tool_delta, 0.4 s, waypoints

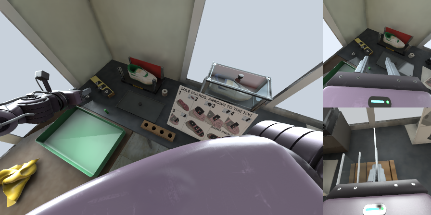R 670 619 93, 30 71 64, 90 0 -43, 4. L -363 401 339, -1 57 82, 100 0 1, 51. Base. Camera 1626, 0 85 53, 100 0 0

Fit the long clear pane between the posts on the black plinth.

R632439429507507493496 L500499500500500500500 B500500500
